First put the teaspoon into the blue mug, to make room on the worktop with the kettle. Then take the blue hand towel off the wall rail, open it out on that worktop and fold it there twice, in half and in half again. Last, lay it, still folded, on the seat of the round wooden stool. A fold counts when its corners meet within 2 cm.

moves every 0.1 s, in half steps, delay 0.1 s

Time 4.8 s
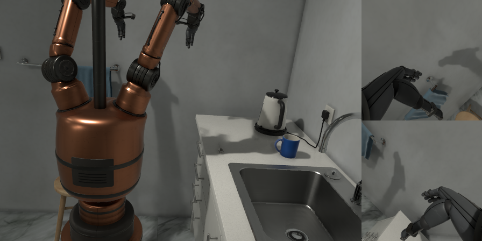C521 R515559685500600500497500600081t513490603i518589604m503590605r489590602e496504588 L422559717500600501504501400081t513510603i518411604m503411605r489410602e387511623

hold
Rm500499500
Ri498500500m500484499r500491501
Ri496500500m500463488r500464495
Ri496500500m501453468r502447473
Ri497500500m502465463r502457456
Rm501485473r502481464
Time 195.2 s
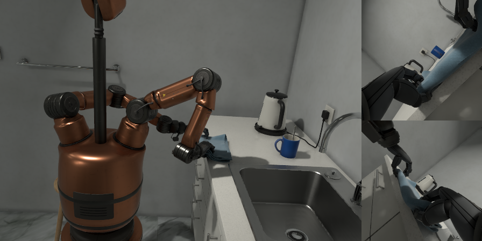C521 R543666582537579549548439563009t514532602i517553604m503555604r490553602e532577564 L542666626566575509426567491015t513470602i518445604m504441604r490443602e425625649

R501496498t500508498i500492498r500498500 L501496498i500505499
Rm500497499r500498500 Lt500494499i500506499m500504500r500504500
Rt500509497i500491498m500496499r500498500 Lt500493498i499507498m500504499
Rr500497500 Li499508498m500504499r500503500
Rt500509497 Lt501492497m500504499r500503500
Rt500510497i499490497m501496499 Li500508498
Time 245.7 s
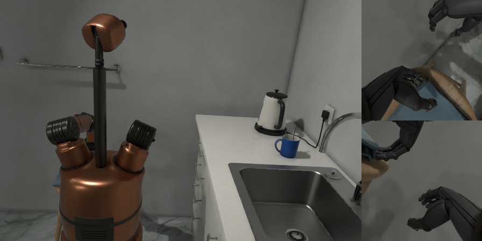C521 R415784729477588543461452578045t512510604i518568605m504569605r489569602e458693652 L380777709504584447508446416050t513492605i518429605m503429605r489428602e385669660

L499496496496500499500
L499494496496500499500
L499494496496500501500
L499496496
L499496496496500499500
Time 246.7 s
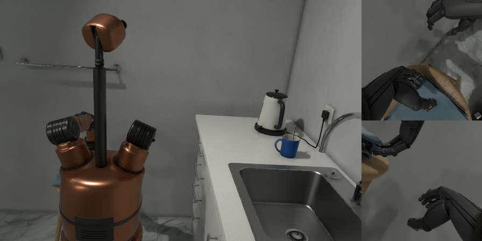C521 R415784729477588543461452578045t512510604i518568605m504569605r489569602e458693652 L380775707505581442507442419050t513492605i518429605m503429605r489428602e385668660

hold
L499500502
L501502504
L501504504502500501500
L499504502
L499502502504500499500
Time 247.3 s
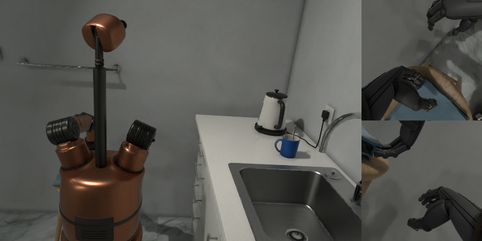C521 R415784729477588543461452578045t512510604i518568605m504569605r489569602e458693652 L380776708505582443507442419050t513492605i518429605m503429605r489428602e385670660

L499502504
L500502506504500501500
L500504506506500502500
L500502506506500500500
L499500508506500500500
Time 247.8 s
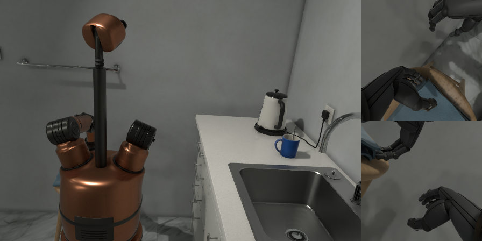C521 R415784729477588543461452578045t512510604i518568605m504569605r489569602e458693652 L380777709505584447508446416050t513492605i518429605m503429605r489428602e385670660

L499498508506500500500
L503498510507498498500
L503498510508496496500
L504500508506494494500
L506500506508490490500
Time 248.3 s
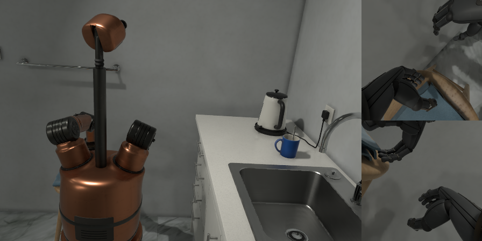C521 R415784729477588543461452578045t512510604i518568605m504569605r489569602e458693652 L381777712507587452508451413050t513492605i518429605m503429605r489428602e384669660

L509500505508488488500
L511500504507486486500
L513502500509484482500
L515502501509484482500
L513502500509482482500
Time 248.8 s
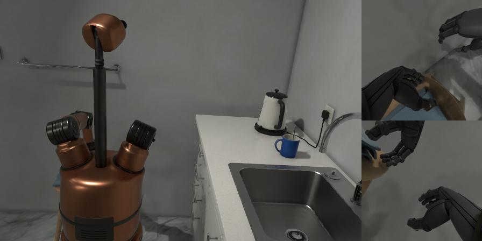C521 R415784729477588543461452578045t512510604i518568605m504569605r489569602e458693652 L384777713525589461514457411050t513492605i518429605m503429605r489428602e379667661

L513502500509482482500
L512500502509484482500
L508500501
L503500499501498496500
hold
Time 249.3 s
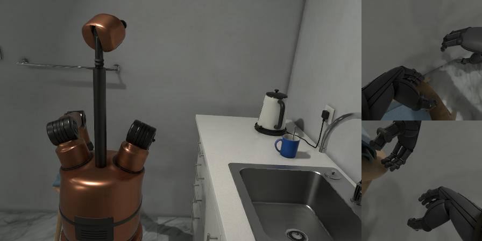C521 R415784729477588543461452578045t512510604i518568605m504569605r489569602e458693652 L387778714541586470519460410050t513492605i518429605m503429605r489428602e370666660

hold
L501500498
L501502496
L502504494
L503504492
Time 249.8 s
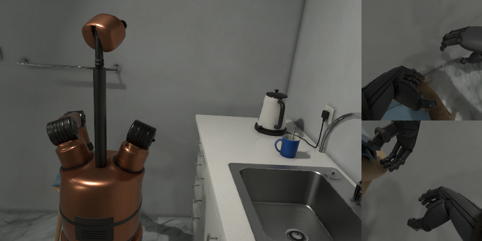C521 R415784729477588543461452578045t512510604i518568605m504569605r489569602e458693652 L387778713541586470519460410050t513492605i518429605m503429605r489428602e370666660

L500502494
L498500493
L501498492
L501498492
L500500494
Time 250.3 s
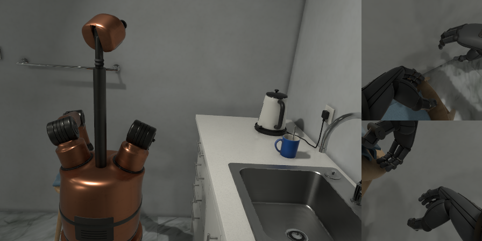C521 R415784729477588543461452578045t512510604i518568605m504569605r489569602e458693652 L388778712541586470519460410050t513492605i518429605m503429605r489428602e369666660

L498500493
L500498494
L501498492
L501500492
L500500494
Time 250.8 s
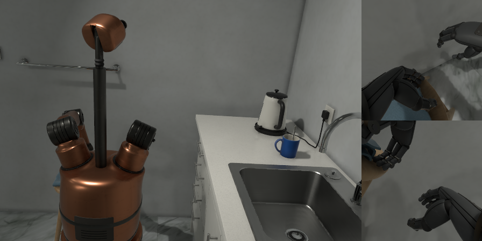C521 R415784729477588543461452578045t512510604i518568605m504569605r489569602e458693652 L388779709541586470519460410050t513492605i518429605m503429605r489428602e367664660

hold
hold
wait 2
L501500496
L500500494
L499498496
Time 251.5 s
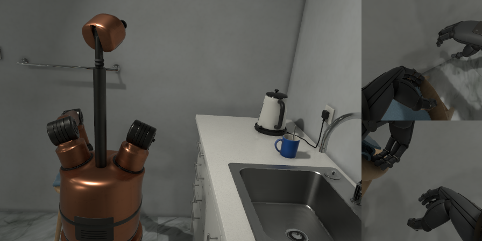C521 R415784729477588543461452578045t512510604i518568605m504569605r489569602e458693652 L388779708541586470519460410050t513492605i518429605m503429605r489428602e366664660

L499498496
L499498496
L499500496
hold
hold
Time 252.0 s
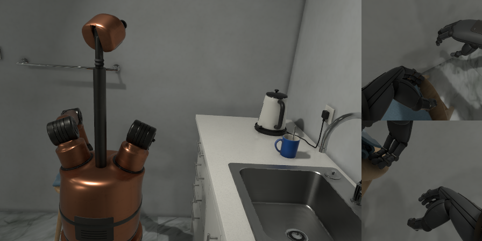C521 R415784729477588543461452578045t512510604i518568605m504569605r489569602e458693652 L388779707541586470519460410050t513492605i518429605m503429605r489428602e365664660

hold
L499498502
L501498504
L501498504
L501498504
L500500506
L500500506
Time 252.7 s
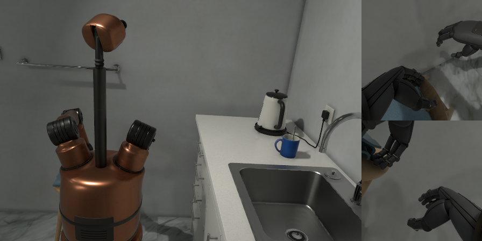C521 R415784729477588543461452578045t512510604i518568605m504569605r489569602e458693652 L388778708541586470519460410050t513492605i518429605m503429605r489428602e366664660

L500500506
L500498506
L500498506
L500498506
L500498506
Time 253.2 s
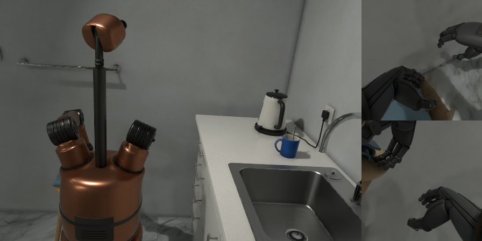C521 R415784729477588543461452578045t512510604i518568605m504569605r489569602e458693652 L388779710541586470519460410050t513492605i518429605m503429605r489428602e367665660

L499496508
L499494510
L499492510
L499490510
L496488511
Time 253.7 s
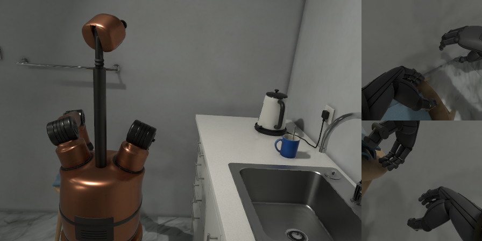C521 R415784729477588543461452578045t512510604i518568605m504569605r489569602e458693652 L387777713541586470519460410050t513492605i518429605m503429605r489428602e369665660

L496484511
L496482511
L496482511
L495484509
L496490505
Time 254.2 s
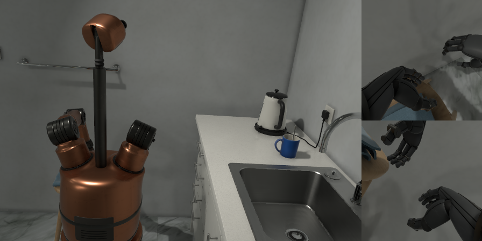C521 R415784729477588543461452578045t512510604i518568605m504569605r489569602e458693652 L386773716541586470519460410050t513492605i518429605m503429605r489428602e370663661

hold
L500498500
hold
R500496500 L498496499502500501500t500506500i500494500m500494500r500495500
R497484503491510497500 L487476495506500508500t500507500i500493500m500493500r500493500
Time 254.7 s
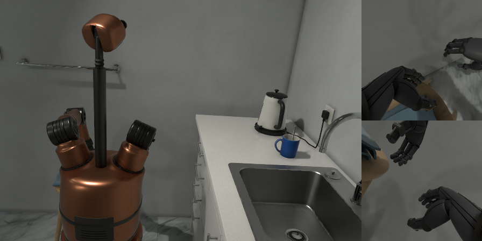C521 R415784729477588542460452578045t512510604i518568605m504569605r489569602e458693653 L386772716541586470519460410052t513493605i518428605m503428605r489427602e369662661

R492472506480520495500 L475454493510500514500
R485466505476524496500 L469442491513502517500
R484470503476522496500 L464446487513502517500t500504500i500496500m500496500r500497500
R484472503479520495500 L459448484513502517500r500497500
R485478501480520495500 L454452480512502515500
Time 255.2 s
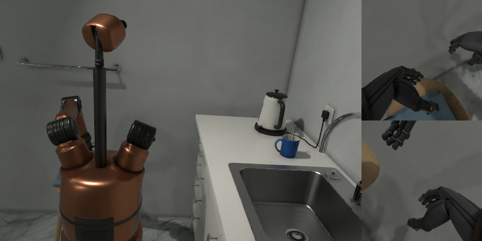C521 R412777729489595527476471592045t512510604i518568605m504569605r489569602e453678660 L376759714526595481523474406068t513501605i518420605m503420605r489420602e363643660

R481482500480520495500 L448454473512502515500
R479486499482518496500 L441458469512502515500
R478486501484518497500 L437460467512500515500
R478488501484518497500 L435460467510500514500e445462470
R477490500482516496500 L434460464510502514500
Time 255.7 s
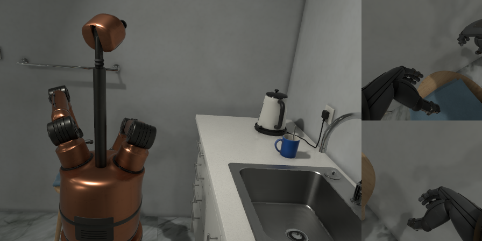C521 R407773729495599514490485598045t512510604i518568605m504569605r489569602e443672659 L362748707514599491525487404070t513502605i518419605m503419605r489419602e351632655

R477488500484516497500 L432460464510502514500
R475488500486516497500 L434460464510502514500
R478490501486516497500 L439464468510500514500
R488496498488510498500 L462478480506500508500
hold
